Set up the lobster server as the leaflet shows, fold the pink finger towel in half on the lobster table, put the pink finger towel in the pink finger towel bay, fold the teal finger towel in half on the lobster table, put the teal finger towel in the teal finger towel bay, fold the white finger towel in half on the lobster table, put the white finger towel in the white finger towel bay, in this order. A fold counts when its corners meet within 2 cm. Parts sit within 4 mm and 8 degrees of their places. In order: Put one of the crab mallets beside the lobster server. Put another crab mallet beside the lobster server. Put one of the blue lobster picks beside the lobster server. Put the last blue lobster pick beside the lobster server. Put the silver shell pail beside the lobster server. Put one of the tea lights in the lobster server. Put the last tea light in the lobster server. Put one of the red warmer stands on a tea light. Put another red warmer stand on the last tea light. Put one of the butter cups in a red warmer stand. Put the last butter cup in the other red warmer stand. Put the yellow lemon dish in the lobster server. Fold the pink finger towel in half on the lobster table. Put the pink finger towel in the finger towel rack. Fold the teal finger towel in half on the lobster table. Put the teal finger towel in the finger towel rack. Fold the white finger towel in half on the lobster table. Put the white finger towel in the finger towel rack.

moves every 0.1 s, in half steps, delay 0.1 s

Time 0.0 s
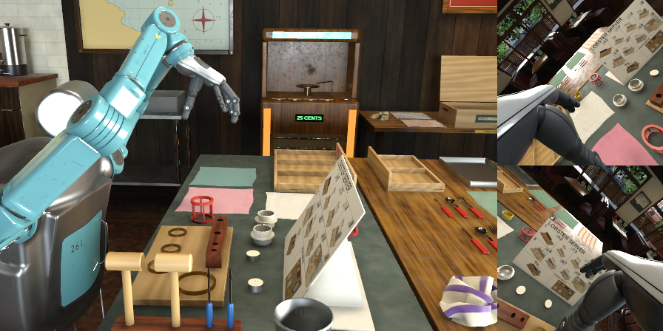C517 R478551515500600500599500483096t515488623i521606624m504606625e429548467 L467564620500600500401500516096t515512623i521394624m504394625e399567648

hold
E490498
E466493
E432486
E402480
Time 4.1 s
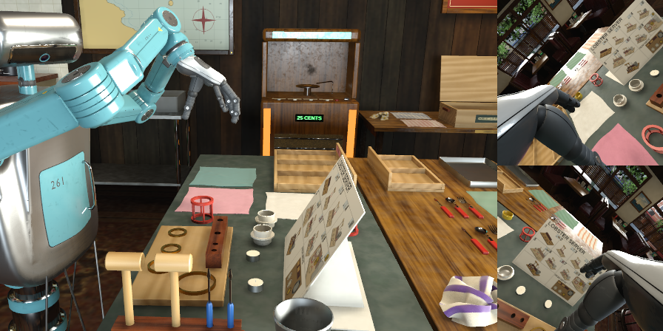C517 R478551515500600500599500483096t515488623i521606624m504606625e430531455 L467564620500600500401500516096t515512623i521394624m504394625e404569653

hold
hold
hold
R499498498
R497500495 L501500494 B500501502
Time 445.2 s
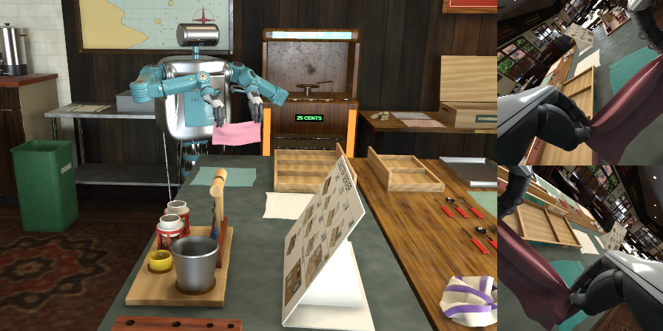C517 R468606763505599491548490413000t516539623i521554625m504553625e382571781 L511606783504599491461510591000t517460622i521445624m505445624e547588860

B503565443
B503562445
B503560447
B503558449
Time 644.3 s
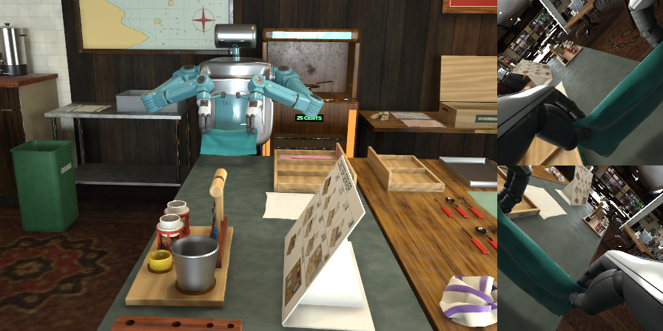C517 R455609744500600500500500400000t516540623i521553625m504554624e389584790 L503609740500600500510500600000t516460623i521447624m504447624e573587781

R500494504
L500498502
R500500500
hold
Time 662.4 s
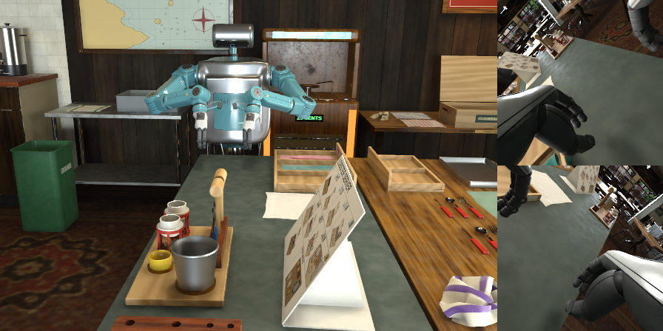C517 R446623737500600508500508400024t515527624i521567626m504567625e386587797 L494623734501600508510492599025t515473624i521433625m504433625e559590789

B496457500
B497464500
B498472500
B498480500
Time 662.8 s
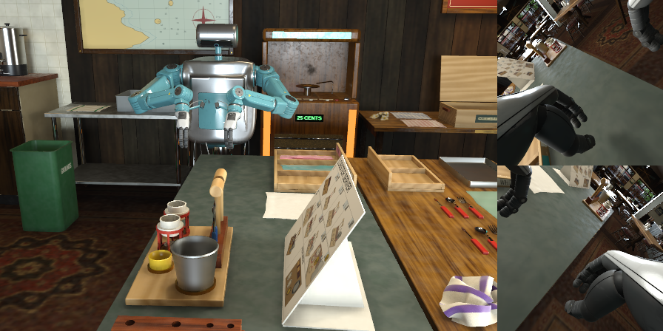C517 R429623739500600508500508400024t515527624i521567626m504567625e369587799 L477623736501600508510492599025t515473624i521433625m504433625e542590791

B499488500
B500496501
B500497505
B501492512
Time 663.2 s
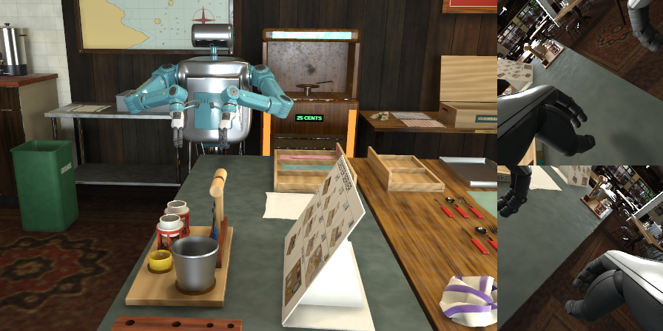C517 R427623739500600508501508400024t515527624i521567626m504567625e366587799 L475623736501600508509492599025t515473624i521433625m504433625e540590792

B501486520
B502480528
B503475535
B504471542
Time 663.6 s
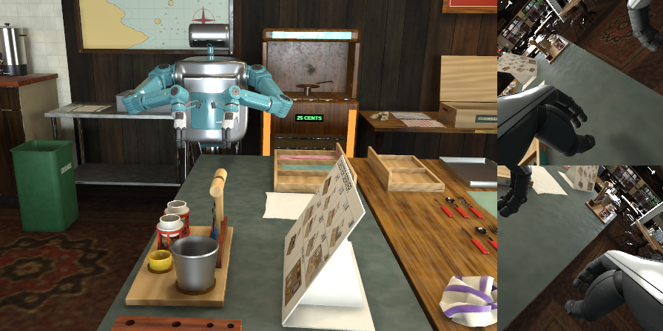C517 R430623737499600508509508401024t515527624i521567626m504567625e365587791 L479623738500600508501492600025t515473624i521433625m504433625e538590798

B504467548
B505464554
B506460560
B506456565
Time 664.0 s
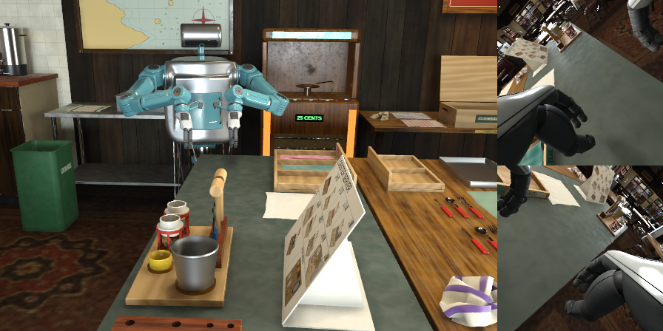C517 R438623732498600508525508404024t515527624i521567626m504567625e364587775 L485623742499600508485492598025t515473624i521433625m504433625e534590811

B507453569
B508451573
B508449576
B508448578
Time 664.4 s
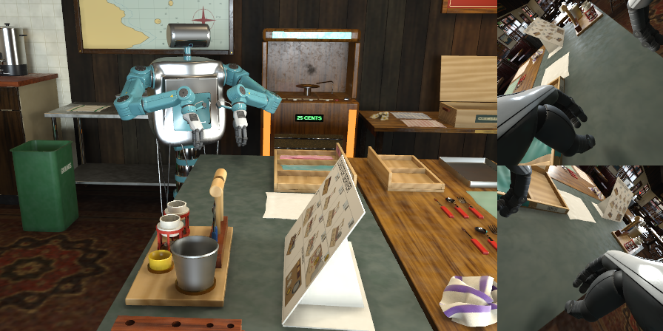C517 R449623729496600508546509412024t515527624i521567626m504567625e367587753 L493623748497600508463492592025t515473624i521433625m504433625e524590827

B508447579
B509446580
B509446580
B509446580
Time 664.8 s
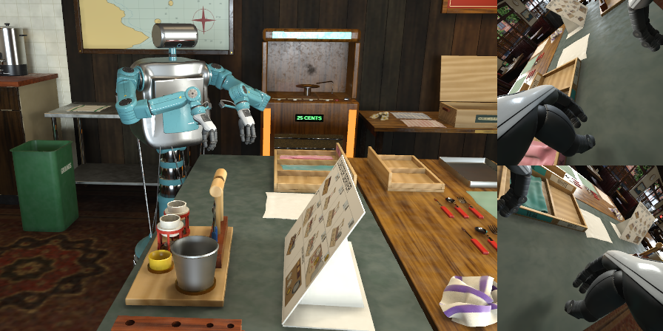C517 R461623727494600506567509426024t515527624i521567626m504567625e376587731 L499623757495600507441492580025t515473624i521433625m504433625e510590842

B508447578
B508449576
B508451573
B507453570
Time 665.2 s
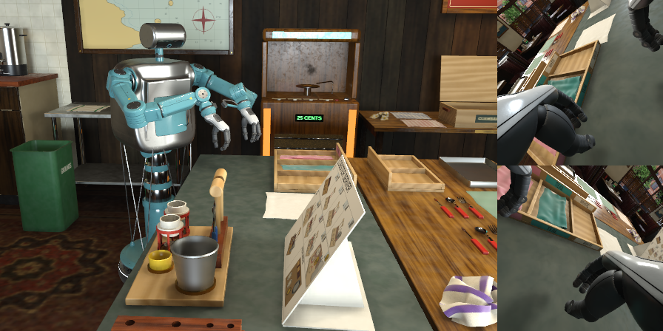C517 R473623729493600505583509444024t515527624i521567626m504567625e390587712 L503623767494600505424492564025t515473624i521433625m504433625e494590852

B507456566
B506459561
B505463555
B504467549
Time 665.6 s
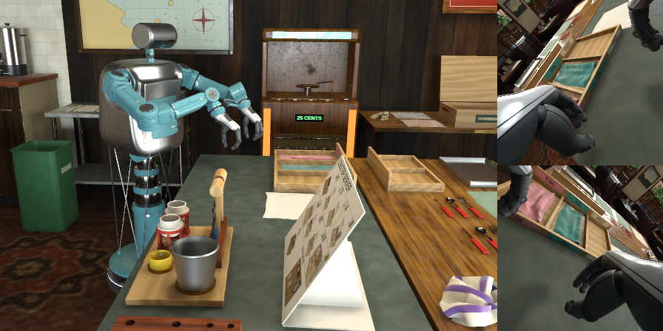C517 R483623733492600503592509461024t515527624i521567626m504567625e404587700 L504623776493600504413492548025t515473624i521433625m504433625e479590857

B504471543
B503475537
B502480530
B501485522
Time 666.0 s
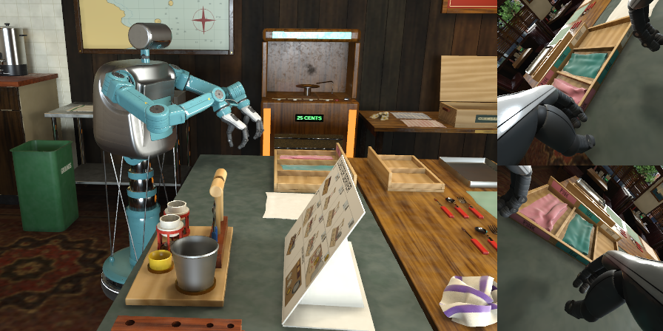C517 R488623736492600503596509472024t515527624i521567626m504567625e414587694 L504623781492600503408492537025t515473624i521433625m504433625e469590859

B501491514
B501496507
B501496501
B504491499
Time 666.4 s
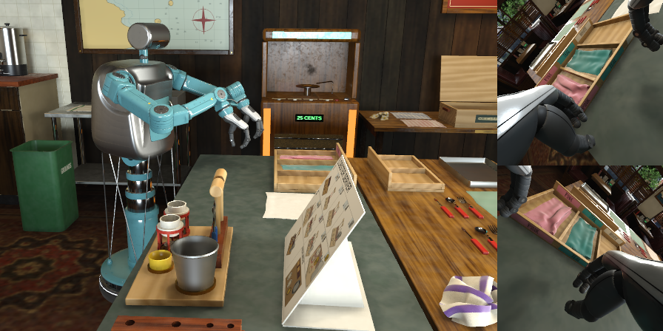C517 R489623736492600502596508475024t515527624i521567626m504567625e416587693 L504623782492600503407492535025t515473624i521433625m504433625e467590858

B508482500
B513473500
B516465500
B519459500
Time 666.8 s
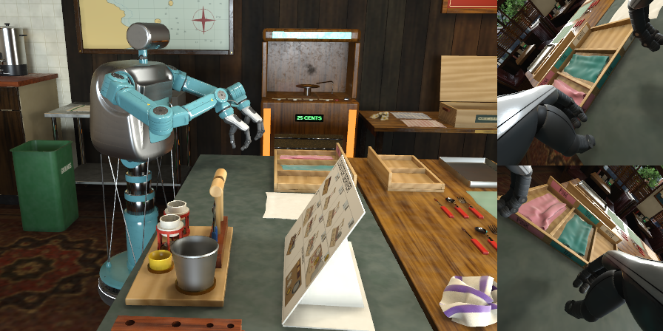C517 R491623724492600502596508475024t515527624i521567626m504567625e417587680 L506623770492600503407492535025t515473624i521433625m504433625e469590846

B522453500
B524448500
B526444500
B527442500
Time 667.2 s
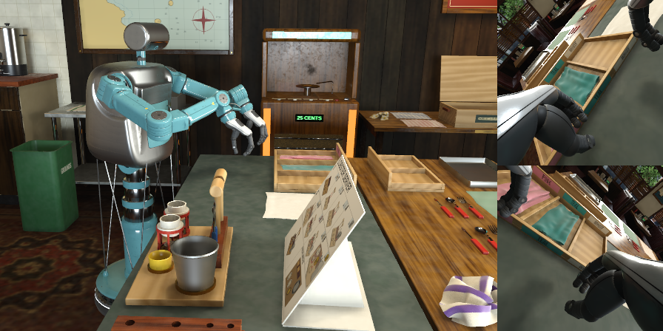C517 R494623699492600502596508475024t515527624i521567626m504567625e420587655 L509623744492600503407492535025t515473624i521433625m504433625e472590821

B528440500
B528440500
B528441500
B527443500
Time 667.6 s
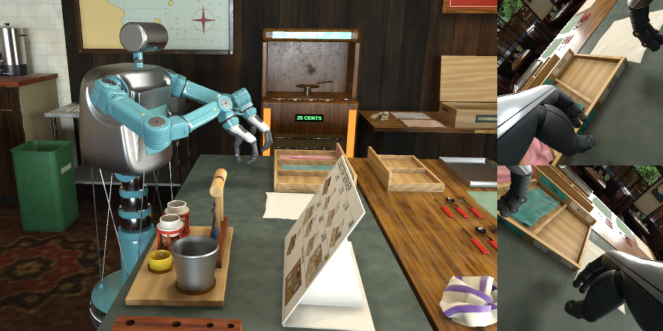C517 R497623669492600502596508475024t515527624i521567626m504567625e424587626 L513623715492600503407492535025t515473624i521433625m504433625e476590791

B525445499
B523450499
B521455500
B518462500
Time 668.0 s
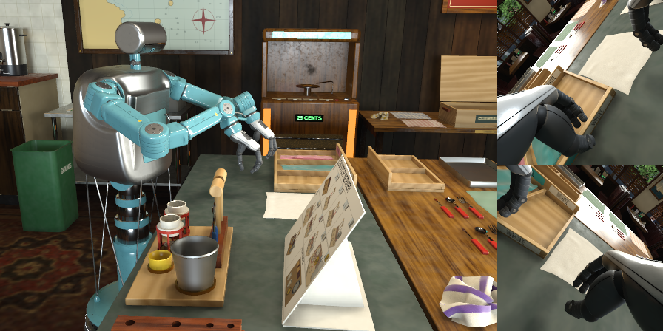C517 R500623643492600503596508475024t515527624i521567626m504567625e427587600 L516623689492600503407492535025t515473624i521433625m504433625e479590766

B515469500
B511476500
B507484500
B504493500
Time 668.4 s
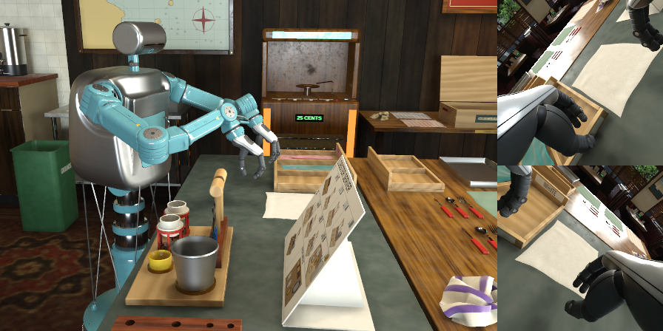C517 R502623631492600503596509475024t515527624i521567626m504567625e429587588 L517623677492600503407492535025t515473624i521433625m504433625e481590754

hold
hold
hold
hold
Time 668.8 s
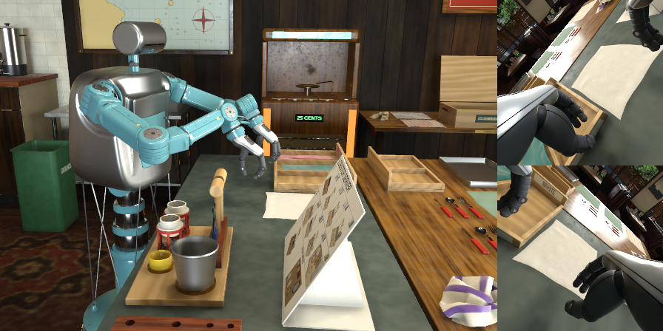C517 R502623631492600502596508475024t515527624i521567626m504567625e429587588 L517623677492600503407492535025t515473624i521433625m504433625e481590754

hold
hold
R506502494500498500500t500499500m500501500 L504502494500498500500t500501500i500499500m500499500
R515506487499496498500t500494500i500506500m500506500 L508504487499496498500t500507500i500493500m500493500
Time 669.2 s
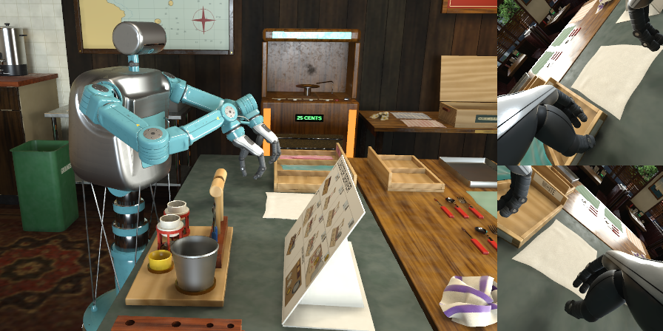C517 R503623631492600502597508475025t515527624i521567626m504567625e429587588 L518623677492600503406492534025t515473624i521433625m504433625e481590753

R524508477499494498500t500488500i500512500m500512500 L514508479499494496500t500512500i500488500m500488500
R531510473499492496500t500488500i500512500m500512500 L519512473499490496500t500512500i500488500m500488500
R541512464500488494500 L522514465499488496500i500493500
R547516457500486494500 L527516460498486494500
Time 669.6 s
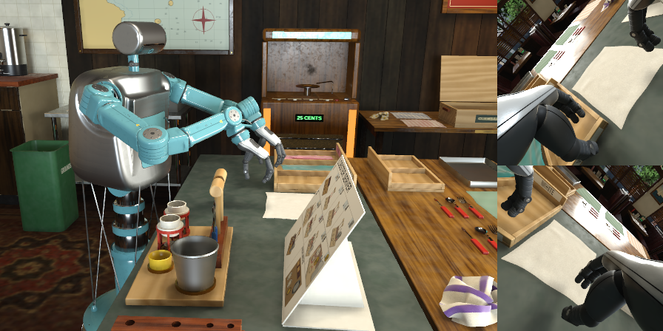C517 R509625625494600501598506481049t515515625i521579626m504580625e429587587 L522626671494600502404494528050t515485624i521420625m504420625e481591746

R548518455500486494500 L528516457500486494500
R549518457500486494500 L529518459500486494500
R549518457500486494500 L529520459498486492500
R545520458498488494500 L528522462498488492500
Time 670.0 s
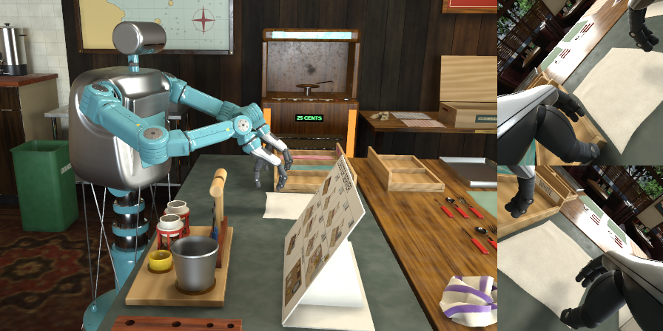C517 R520629615498600501600502492051t515513625i521580626m504580625e430587589 L528629662498600501402498518052t515486624i521420625m504419625e480591735

R539522464498490494500 L524524469498490494500
R533526471499492496500 L517526475
R524530477 L512528484499496498500
R518530484 L509526489
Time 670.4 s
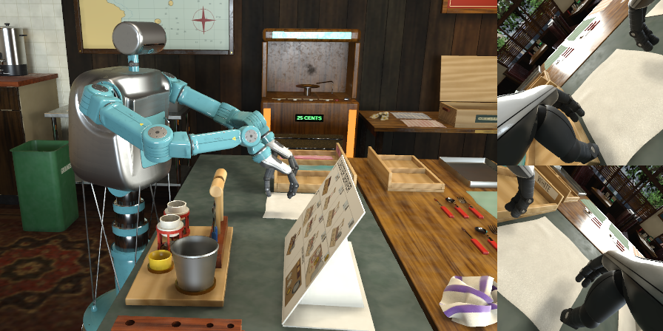C517 R527635609500600500600500498051t515513625i521580626m504580625e433587593 L532635656501600500401501513052t515486624i521420625m504419625e478591727

R511524490 L506520494
R506516494 L504514494
R503508497 L503508497
hold
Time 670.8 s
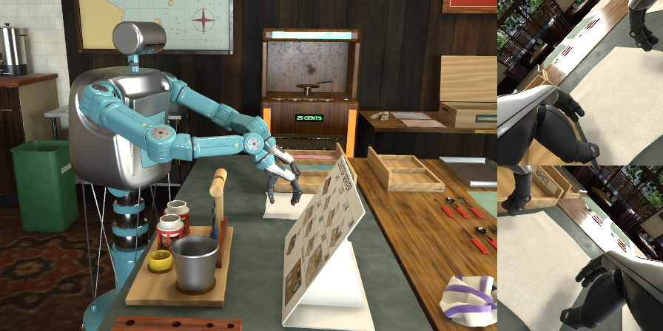C517 R529638607500600500600500497051t515513625i521580626m504580625e434588595 L533638655501600500401501512052t515486624i521420625m504419625e477592725

hold
R500500500
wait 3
R501500502
hold
hold
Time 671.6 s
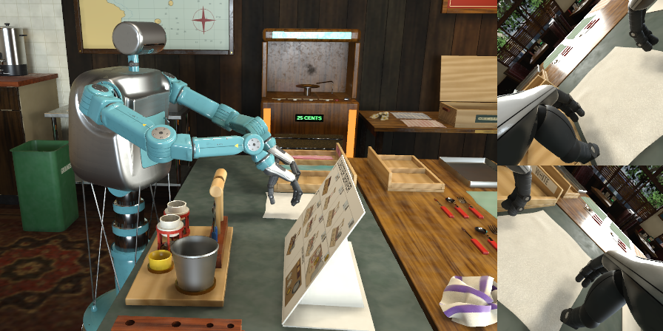C517 R529639607500600500600500497051t515513625i521580626m504580625e434588595 L533638655501600500401501512052t515486624i521420625m504419625e477592725

hold
R500514500 L500514500
R498528501 L500528500
R498534501 L500534500
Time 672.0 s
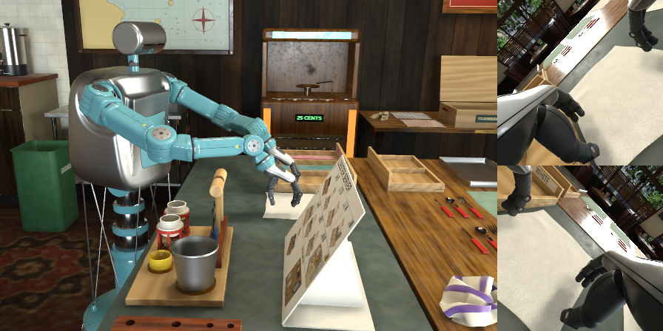C517 R529641607500600500600500497051t515513625i521580626m504580625e434589596 L533641655501600500401501512052t515486624i521420625m504419625e476593725

R501532502502498499500 L500530500
R500526500 L498524501
R500516500 L500520500
R499508498 L500512500
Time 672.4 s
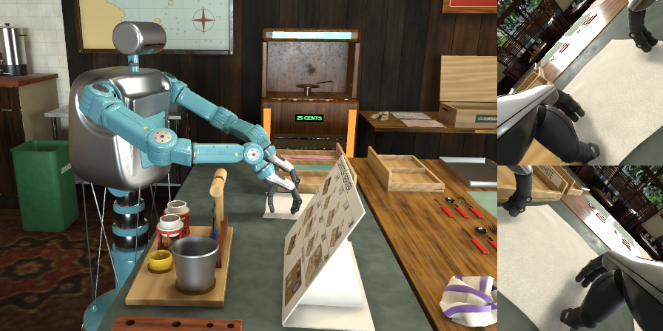C517 R529647607500600501600500498051t515513625i521580626m504580625e434591597 L533647655501600500401501512052t515486624i521420625m504419625e475595724

R500504500
hold
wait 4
L501498502
hold
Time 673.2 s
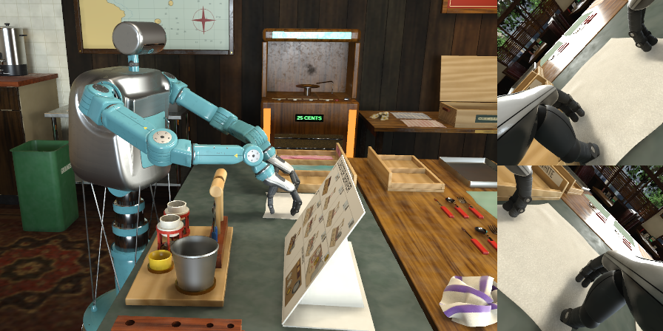C517 R529647607500600501600500498051t515513625i521580626m504580625e434591597 L533647655501600500401501512052t515486624i521420625m504419625e475595724

hold
hold
R500502500 L500504500
R500506500 L500508500
R500512500 L500512500
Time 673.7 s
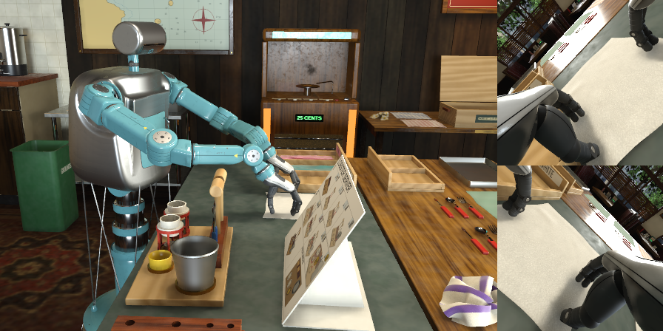C517 R529648607500600501600500498051t515513625i521580626m504580625e434592597 L533648655501600500401501512052t515486624i521420625m504419625e475595724

R500512500 L500512500
R500510500 L500510500
R500512500 L500512500
hold
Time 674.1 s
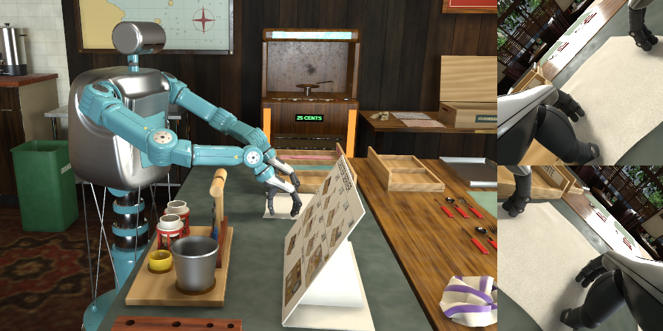C517 R529648607501600501600499498052t515513624i521580626m504580625e434592598 L533648655501600500401501513052t514486624i521420625m504419625e474596724

L500510500t501500500m501500500
R498510501
L500508500t501501500
hold
hold
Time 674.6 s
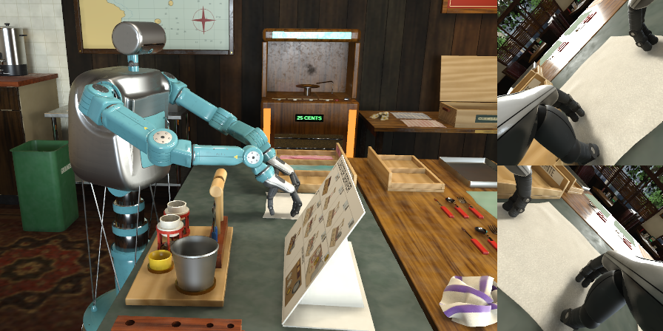C517 R529648607500600501600500498051t515513624i521580626m504580625e434592598 L533649655501600500401501512052t515487624i521420625m504419625e474596724

Lt502500500
R500508500499500503500t501500500 L500508500499500503500m500500501
R500510500499500504500 Lt502500501
L500510500501500502500
Lm500500501
Ri500501500
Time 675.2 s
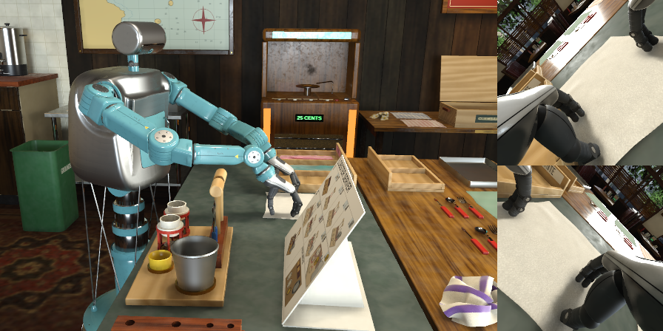C517 R529648607499600500600501498051t515513624i521580625m504580625e435591599 L533648655500600500401500513052t515487625i521420625m504420625e474595723

Rt501501500 L500510500
hold
Lt501500500
hold
Rm501501501
Rt500503500i500498500m500498501 Lt500498499i500503500m500503500
Rt500509500i500492500m500492500 Lt500492499i500508500m500508500
Rt500512500i500488500m500488500 L498508501t500488500i500512500m500512500
R497510499501500504500t500512500i500488500m500494500 L498508501499500504500t500488500i500512500m501500500
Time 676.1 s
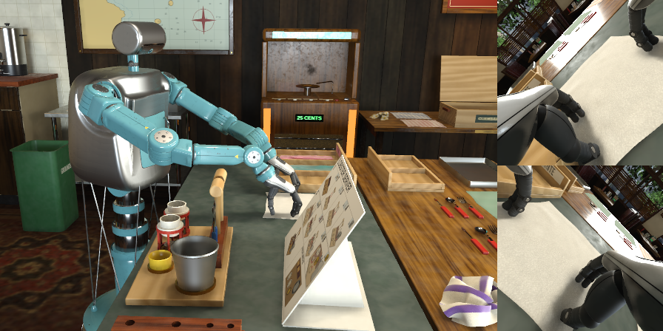C517 R529648607500600500600500498045t515517625i521575626m504578625e435591599 L534648655501600500401501513045t515484624i521425625m504422625e474595723

Rt500510500i500494500m500502500 L496510501t500491500i500505500m500498499
R496512499499502504500t500504500i500496500 Lt500497500i500503500
R496512499500502506500i500497500m501500500 L498510501501500504500t500497500
R497512499t501505498i500493498m500495499 Lt500497499i500505499m500502500
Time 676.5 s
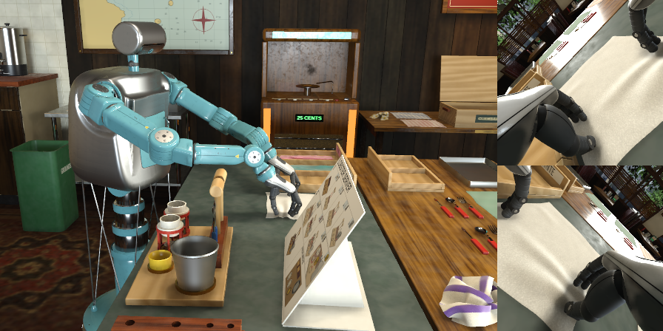C517 R529648608499600500600501498033t515525625i521570626m504577625e435591600 L534648655500600500401500513033t515474624i521431626m504421625e474595723

Rt501511497i500489497m500493499 L498510501501500504500t501491498i500509498m500505500
Rt501515496i500486497m500493499 Lt501486496i500512497m500507499
Rt501511497
R494508500i499490497m500496499 L496510499501500504500i500506498m500507499
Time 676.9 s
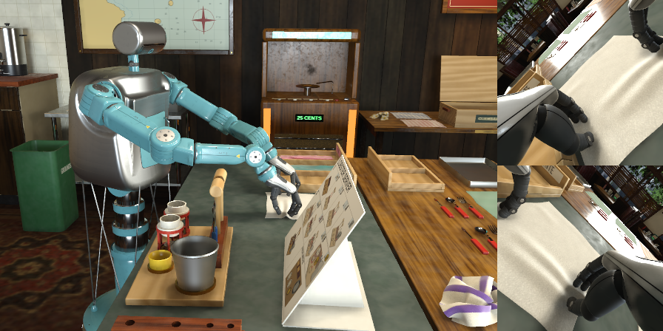C517 R530649607498600501600502497014t516538622i521563625m504570624e436591600 L534649655499600500401499513016t516463622i521441623m504424624e474595723

R500500500500500500500t500504499i499492497m500497499 L500500500500500500500t499508503i500495502m500500501
Ri499493498 Lt499504502i500497502m500502501
Ri500497500m500498500 Lt500496499i500503500m500503500
Rt500502500i500498500m500498500 Lt501490497i499508498m500505499
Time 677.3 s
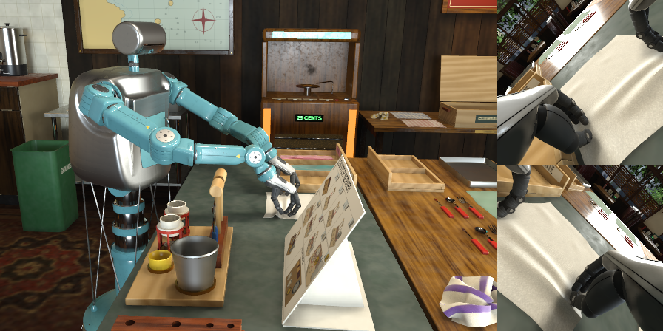C517 R530649607498600501600502497003t516542620i520554622m504566623e435591600 L534648655499600500401500513017t516465623i521440624m504425625e474595723

Rt500503499i500497499m500498500 Lt501491497m500505499
Rt499486504i501511503m500500502 Lt499513503i500490502m500508501
R500498500 L500498500m500505501
R500492500t499488503 L500494500m500504501
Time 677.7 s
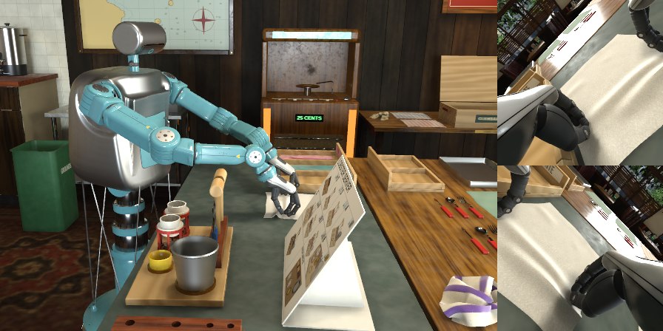C517 R530648607498600501600502497010t516536623i521559624m504565624e436591600 L534648655499600500401499513012t516463622i521441624m504432625e474595723

R499486498 L500490500m500503500
R499480498 L500484500m500501500
R500476500 L500482500
R496476501499500498500 L500486500499500498500m500499500
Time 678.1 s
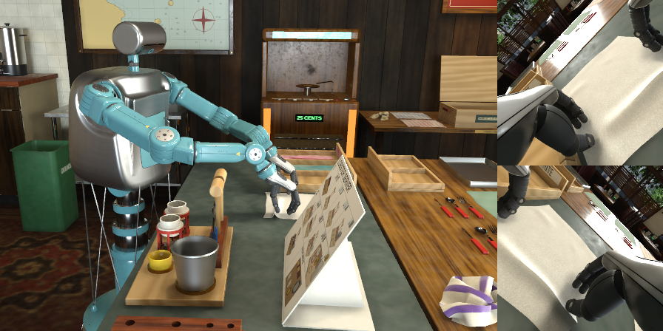C517 R530645607498600501600502498021t515529624i521565626m504566625e435589598 L534646655499600500401499513022t515472624i521435625m504435625e475594724

R494482500499500496500 L500492500
R494492500499500496500
hold
hold
